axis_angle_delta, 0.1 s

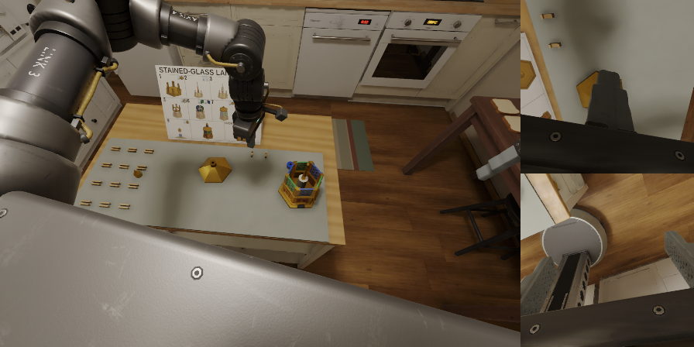R 404 -376 433, 0 0 -100, 0 -100 0, 110. L 508 152 238, 0 0 -100, -99 14 0, 0. Base. Head 15 59. Camera 116 19 751, 49 13 -86, 26 -97 0

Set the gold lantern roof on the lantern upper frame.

right position: 0.0 -0.2 0.0; rotation: 0.95 -0.32 -0.06 0.1
left position: 0.0 0.9 -0.3; rotation: 0.99 -0.12 -0.02 0.1; gripper: 4.0
base: 0.0 0.0 0.0
head: -0.1 0.0
